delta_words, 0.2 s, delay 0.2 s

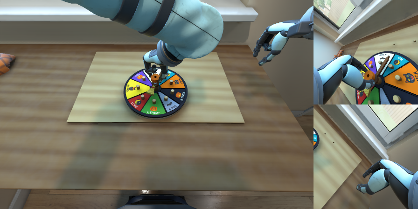R 291 232 310, -1 100 0, 0 0 100, 14, tips 13 21 105, 13 58 106, 5 37 62. L -6 292 294, 0 100 0, 81 0 -59, 14, tips 13 -21 104, 13 -56 105, 6 -38 53. Base. Head 0 35. Camera 1155, 0 84 54, 100 0 0

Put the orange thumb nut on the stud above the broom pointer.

R open 1t500500500i500500500m500500499 L left 1 down 3 close 14t501489497i502511497m500500500 B500500500
